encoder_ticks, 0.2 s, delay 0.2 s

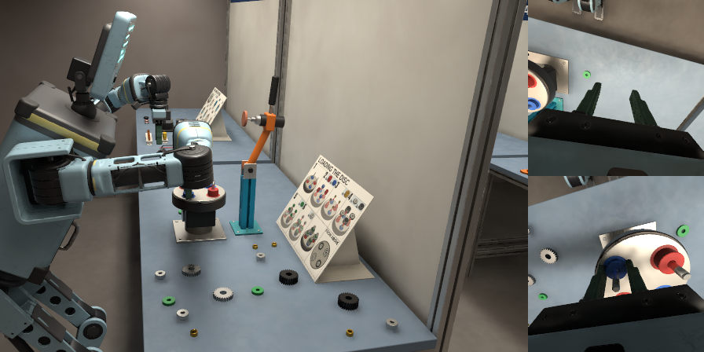R joints 123 8 -87 99 -84 93 -88, 421 37 164, 0 0 -100, 1 100 0, 34. L joints 143 78 -87 128 -68 109 -127, 349 357 262, 0 0 -100, 0 100 0, 52. Torso joints 390. Base. Camera 247 -1392 719, 27 91 -32, 96 -27 6
3452,2142,1061,3180,1088,3106,1047,34,3675,2937,1063,3503,1272,3283,605,52,390,0,0,2048

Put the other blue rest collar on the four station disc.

3453,2142,1061,3180,1089,3106,1047,52,3675,2937,1064,3503,1272,3283,605,52,389,0,0,2048
